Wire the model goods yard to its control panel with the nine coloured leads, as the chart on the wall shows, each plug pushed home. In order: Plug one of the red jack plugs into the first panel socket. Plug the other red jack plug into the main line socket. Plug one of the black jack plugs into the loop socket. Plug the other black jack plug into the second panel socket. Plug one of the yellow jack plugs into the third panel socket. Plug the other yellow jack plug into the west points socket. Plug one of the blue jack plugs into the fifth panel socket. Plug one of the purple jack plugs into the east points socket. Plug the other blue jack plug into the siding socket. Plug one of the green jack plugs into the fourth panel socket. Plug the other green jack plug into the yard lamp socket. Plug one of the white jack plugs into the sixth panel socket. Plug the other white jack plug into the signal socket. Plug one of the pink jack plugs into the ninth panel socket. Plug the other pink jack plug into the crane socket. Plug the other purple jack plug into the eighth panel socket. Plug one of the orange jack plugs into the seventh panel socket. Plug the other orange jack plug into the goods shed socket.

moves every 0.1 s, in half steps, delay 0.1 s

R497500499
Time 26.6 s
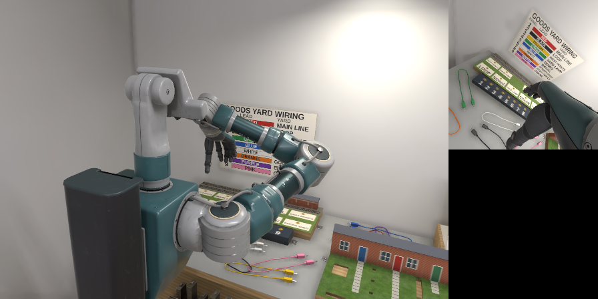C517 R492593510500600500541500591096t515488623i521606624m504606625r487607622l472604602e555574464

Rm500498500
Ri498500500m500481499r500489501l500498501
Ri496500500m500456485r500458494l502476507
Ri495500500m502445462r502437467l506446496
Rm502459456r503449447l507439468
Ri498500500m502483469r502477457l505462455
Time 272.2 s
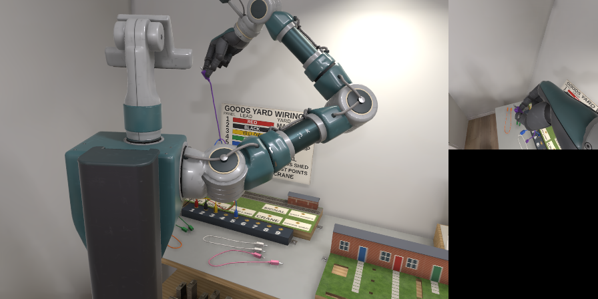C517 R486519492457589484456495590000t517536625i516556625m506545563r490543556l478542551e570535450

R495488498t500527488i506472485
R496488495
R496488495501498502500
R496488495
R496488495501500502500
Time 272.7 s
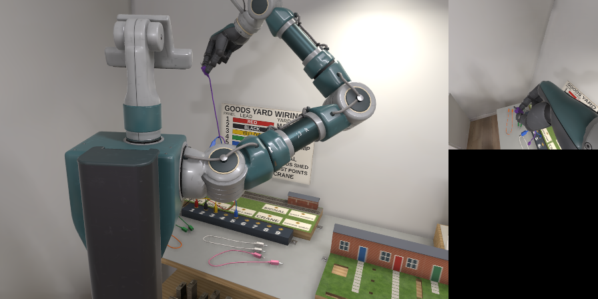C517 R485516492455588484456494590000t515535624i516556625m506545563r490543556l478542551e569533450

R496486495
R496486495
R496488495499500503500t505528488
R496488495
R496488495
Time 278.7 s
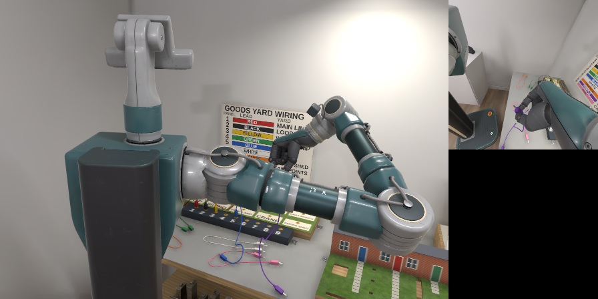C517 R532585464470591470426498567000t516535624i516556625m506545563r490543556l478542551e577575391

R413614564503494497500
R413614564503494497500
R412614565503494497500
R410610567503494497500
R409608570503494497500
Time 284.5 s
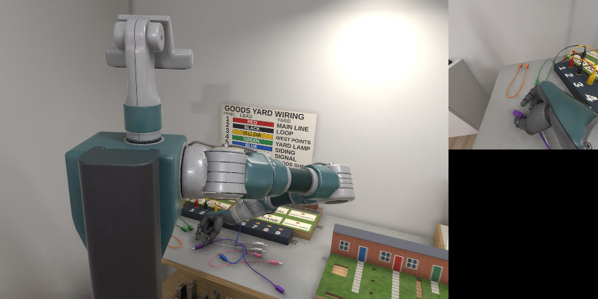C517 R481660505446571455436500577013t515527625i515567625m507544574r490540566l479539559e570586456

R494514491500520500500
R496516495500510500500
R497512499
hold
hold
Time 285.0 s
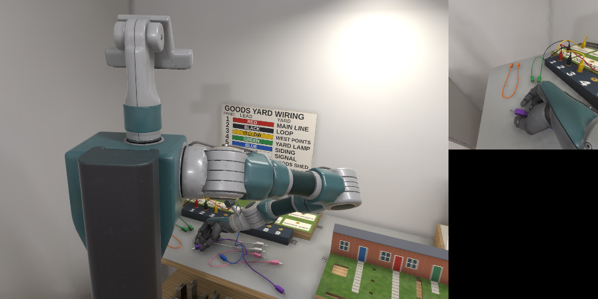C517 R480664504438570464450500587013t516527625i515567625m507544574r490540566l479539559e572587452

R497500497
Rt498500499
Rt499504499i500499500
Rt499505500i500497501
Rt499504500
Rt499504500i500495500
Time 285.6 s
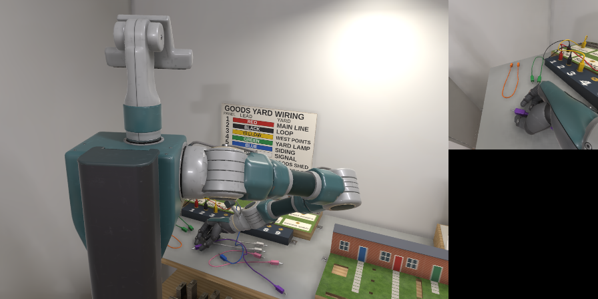C517 R480664504439570464450500587009t516530624i515566626m507544574r490540566l479539559e572588452

Rt499504500i500493500
Ri501493500
Rt499504500i501493500
Rt499505500i501492500
Rt500505499i501494498
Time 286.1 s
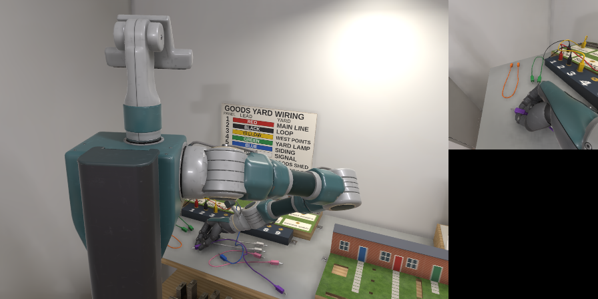C517 R480664504438570464450500587002t516534625i516559627m506544574r490540566l479539559e572588452

Rt500513495i502486494m500500498r500501498l500500498
Rt501520491i503480490m500500497r500500497
Rt501522491i504479491m500500497r500500497l501500497
Rt501518493i503483493m500500497r500500497
Rt500511496i502489496m500500497r500500497l501501498
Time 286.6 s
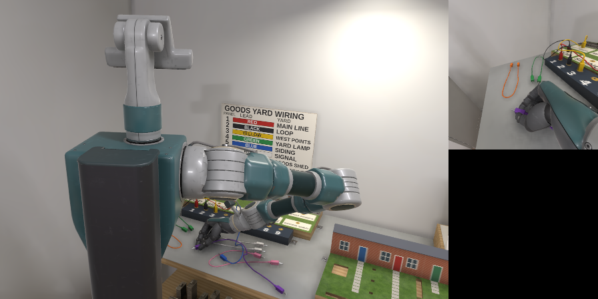C517 R480664504439570464450500586000t516535624i516556625m507544571r490540563l479539557e572588452

Rt500509497i502491497m500500497r500500497l501501498
Rm500500497r500500497l500500498
Rt500511497i502489496m500500497l500500498
R499490498t500512496i501488495m500500497r500501497l500500498
R501476497501500497500t500513496m500500497l500501498
R508454503505500491500t501513496i502488496m500500497
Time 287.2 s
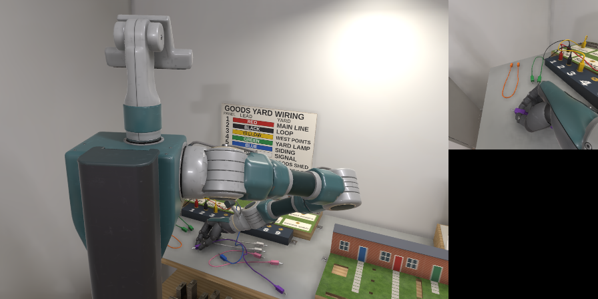C517 R480663504439570464450500586001t515535624i516557625m507544566r490540558l479540553e572587452

R516434509509502486500m500501498r499501499l500501499
R529416512513502478500t502514495i503486495l500501499
R537408518514502471500t502516494i503483493r499501499e520420475
R546410525517502467500t502519493i503480492r500502499e518438465
R554424528518502465500t503521492i503477490
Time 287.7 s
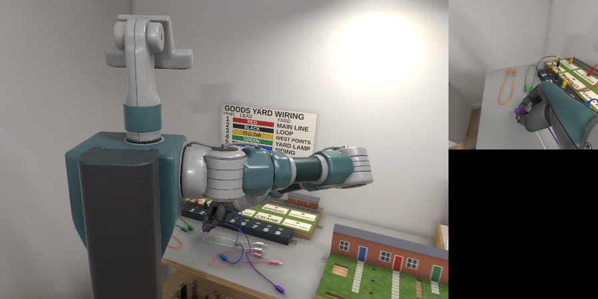C517 R487646507450582472451500587000t515536624i517557626m507545563r490542556l478542551e576570449

R565448535518502465500t503524490i504475488
R574470540518502465500t504527489i505473487
R584486544518502465500t504523491i503476489
R589494547518502465500t504521492i502479491
R592500543518502463500t503512496i502487495m500500499l500500499
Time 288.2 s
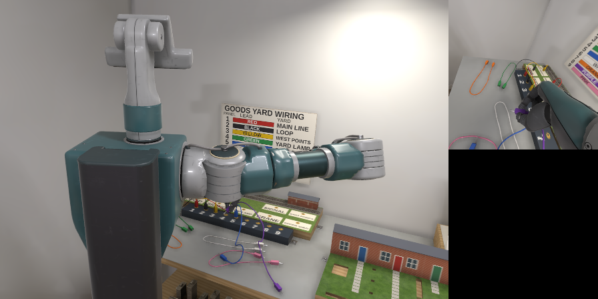C517 R507634518479597489453500588000t515536624i517557626m507545563r490543556l478542551e579563441

R591500541518502463500t503514495i502485494
R590498542518504465500t503517493i501482492e500492494
R588498543518504465500t503520492i503479491
R586498544518502465500t503518494i503482493
R589498545518502463500t503520492i504480491l500500501
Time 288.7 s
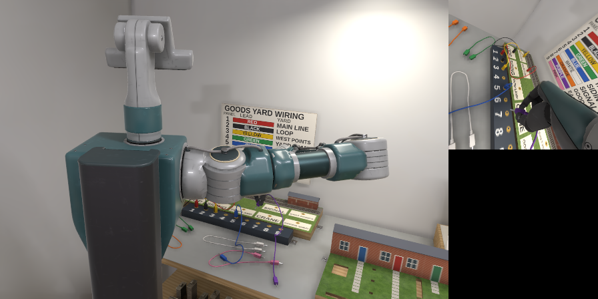C517 R534634531511599506456500590000t516536624i516557625m507545562r490543556l478542550e580561439

R589498547518502463500t503523491i504477490
R589500547518502463500t503526489i505475488m500500501
R589502545518502463500t504527488i505474487
R586506544517504466500l501500500
R578520540517504466500
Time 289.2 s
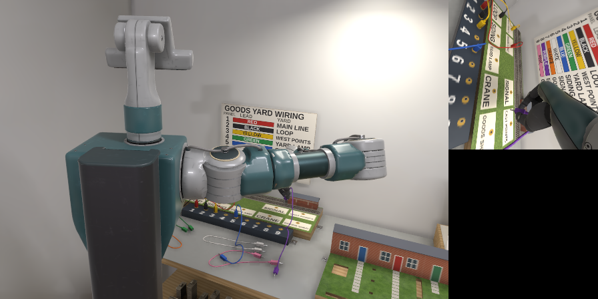C517 R560634544543588520457500590000t516536624i516557625m507545563r490544556l478542551e579563441

R565536535515502468500e491514532
R544550524511500474500t502527488i505472486
R523554515508500482500
R509544505505500491500
R501526497503500497500t502524490i504475488
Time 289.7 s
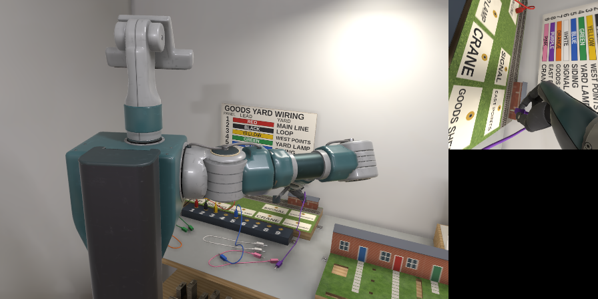C517 R576643553563572528459501591000t515536624i517557626m507545563r490544556l478542551e577567448

R499510496t502515495i502482493m500500499
Rt502512496i502486495
Ri502486495
hold
hold
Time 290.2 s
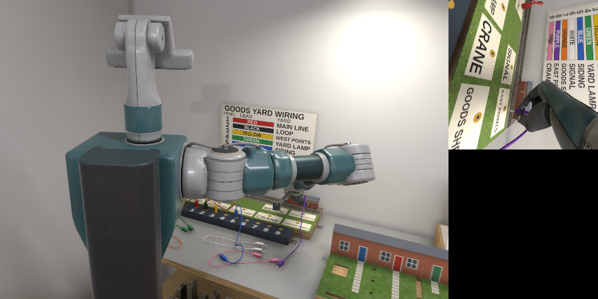C517 R577647553564571529459500591000t515536624i517557626m507545562r490544556l478542551e576569449

hold
hold
hold
R497496497
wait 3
R497508497509500501500
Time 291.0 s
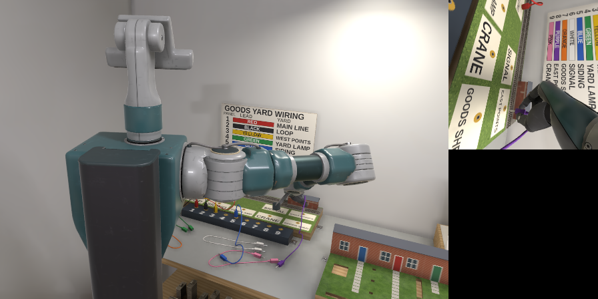C517 R577647553564571529459500591000t515536624i516557626m507545562r490544556l478542551e576569449

R496518495515500500500t501511497i502487496m500500501
R497520493511500500500t501512496i502486495
R499512496t501511497i502488496
R499508498
R497504499t502511497
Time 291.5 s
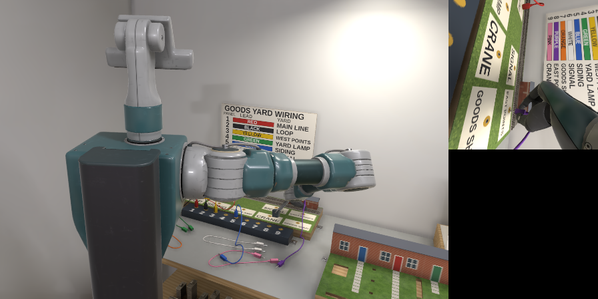C517 R576651553564569533459494591001t514535624i516557626m507545563r490544556l478542551e577573448

R497502499
R498502501
R499502498
R498502494
R498502494i502488496
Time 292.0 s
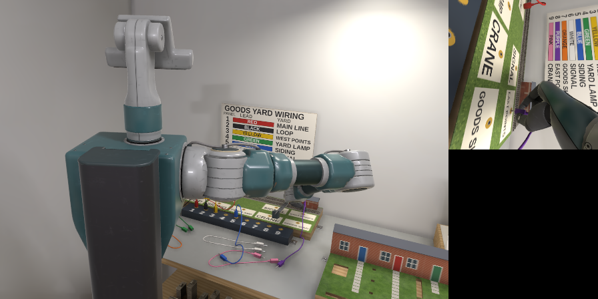C517 R576652553564569534459494591001t514535624i516557626m507545563r490544556l478542551e576574448

R497502499t502514496i503486495
Rt502516495i503484494
Rt502518494i503481493
Rt503519493i503479491
Rt503521492i503477490
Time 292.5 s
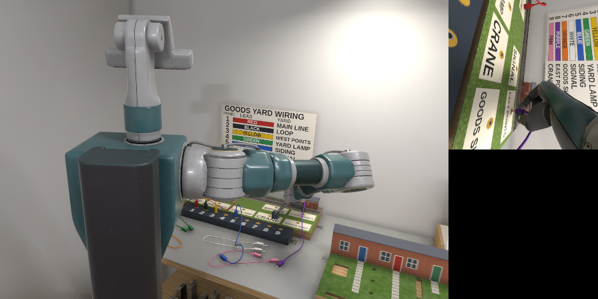C517 R576652553564569534459494591000t514536624i517557626m507545563r490544556l478542551e576574448

hold
R499502498t504522491i504477489
R500508496t504522491i502476488
R501512491
R503516490i503476489
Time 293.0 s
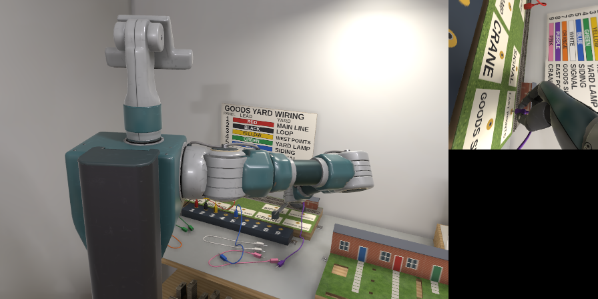C517 R576652553564569534459493591000t513536624i517557626m507545563r490544556l478542551e576574449

R502518493
R502522493
R502524493
hold
hold
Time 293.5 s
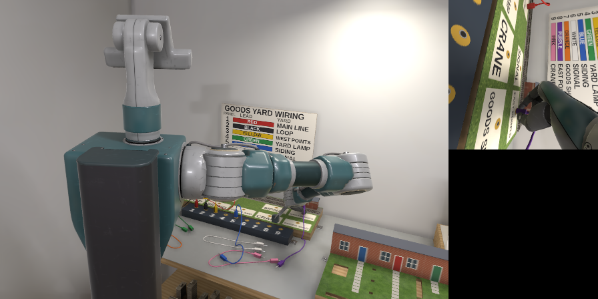C517 R576655553564568534459493591000t512537624i517557626m507545563r490544556l478542551e576576449

Rt507521492
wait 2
R502510493t504511497i502487496
R502504493t499500500i500499500
Rt500499500i500501500
Rt500498500i500501499
Rt501498500i500501499
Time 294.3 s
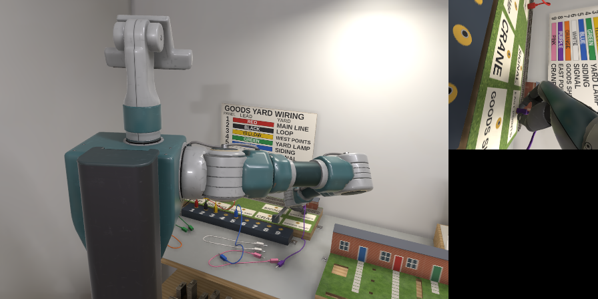C517 R576655552564569534459493591002t512536624i516560627m507545563r490544556l478542551e576576449

Rt500497500i500501499
Rt501492500i499506499m500498503r500498503l500499503
R497496499t502494500i499506499m500498505r500499503
Rt502495500m500499508r500498506l501498506
Ri500501500l500499503
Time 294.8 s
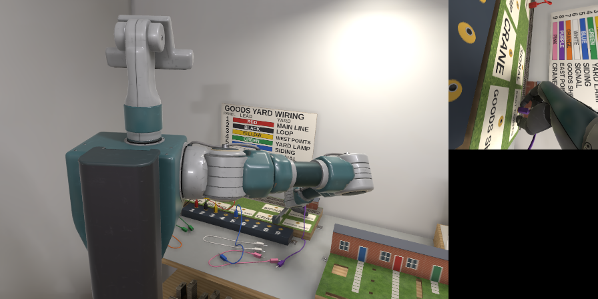C517 R577656552564569533459494591011t513529624i516566625m507543566r490542558l478541553e576576448

Rt501499500i500499500m499500505r500500504l500500503e499510498
R497498499r500500502l500500502e501522487
Rm500500502r500500502e502528482
Rm500501502r500500502e500530485
Rr500500502l501500501e500530483
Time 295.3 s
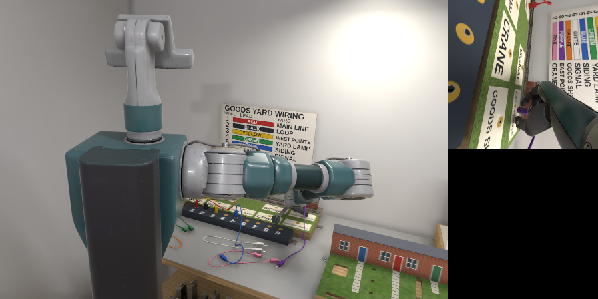C517 R577656552564569533459494591013t514527624i516567625m506543573r490541564l478540558e576579446

Rr500499501e499530486
Rr500499501e497528488
Rl500499501e497530486
Re495532487
Re494532485
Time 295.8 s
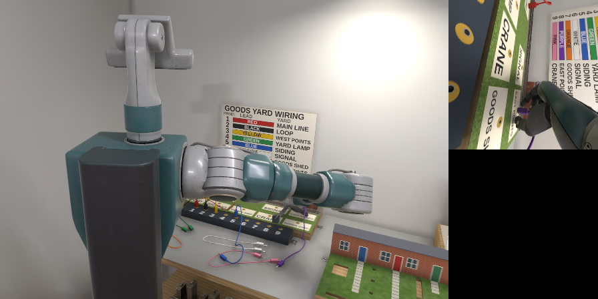C517 R577656552564569533459494591013t515527624i516567625m506544574r490540566l479539559e576586442

Re492534486
Re492534486
Re490536487
Re489538487
R497498499e487538488
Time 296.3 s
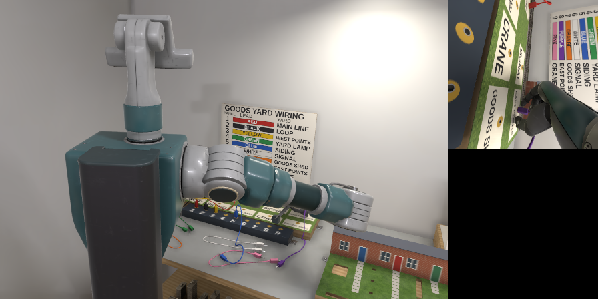C517 R577656552564569533459494591013t515527624i516567625m506544574r490540566l479539560e574595438

Re484540487
Re482544488
Re478546487
Re479542489
hold
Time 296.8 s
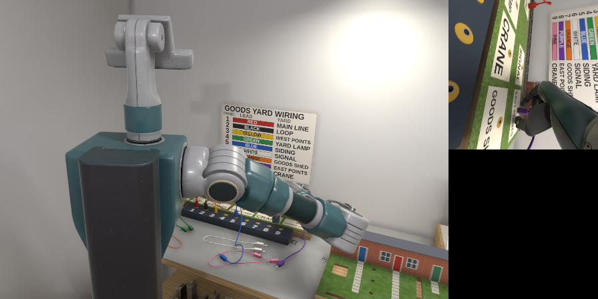C517 R577656552564569534459494591013t515527624i516567625m506544574r490540566l479539560e570606434

hold
Rt501500501
hold
hold
R491492495
R483482490
